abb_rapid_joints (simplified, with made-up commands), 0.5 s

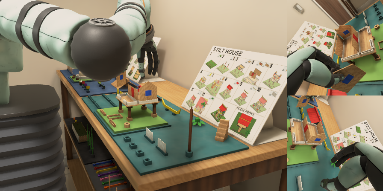R joints 41 70 -30 132 92 -83 51, 410 -191 228, 1 1 -100, 80 60 1, 40, tips 13 13 104, 18 66 105, 3 65 106. L joints 38 56 -32 116 91 -72 16, 452 155 172, 6 -8 -99, -55 83 -10, 0, tips 13 -33 104, 18 -44 105, 4 -44 105. Torso joints 303. Base. Camera 77 -902 388, 40 87 -28, 91 -41 0
T_ROB_R: MoveAbsJ [41.4,69.7,-29.7,131.6,91.5,-83.0,51.3], v10, fine, tool0;
T_ROB_R: g_MoveTo 40.2;
T_ROB_R: Set_thumb [12.8,12.7,104.3];
T_ROB_R: Set_index [17.8,65.6,105.3];
T_ROB_R: Set_middle [3.3,65.4,105.5];
T_ROB_L: MoveAbsJ [38.2,56.4,-32.1,116.2,91.5,-72.3,15.6], v10, fine, tool0;
T_ROB_L: g_MoveTo 0.0;
T_ROB_L: Set_thumb [13.4,-33.4,103.9];
T_ROB_L: Set_index [17.8,-44.4,105.0];
T_ROB_L: Set_middle [3.9,-43.9,105.2];
Set_torso [302.6];
Set_base [0.0,0.0,0.0];

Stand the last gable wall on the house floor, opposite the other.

T_ROB_R: g_MoveTo 40.5;
T_ROB_R: Set_thumb [12.8,12.5,104.3];
T_ROB_R: Set_index [17.8,65.3,105.3];
T_ROB_R: Set_middle [3.4,65.5,105.5];
T_ROB_L: MoveAbsJ [46.2,51.2,-35.0,104.2,109.4,-78.5,-6.8], v100, fine, tool0;
T_ROB_L: Set_thumb [14.0,-39.9,101.8];
T_ROB_L: Set_index [17.5,-41.5,103.7];
T_ROB_L: Set_middle [3.2,-42.0,104.0];
Set_base [0.0,0.1,0.0];
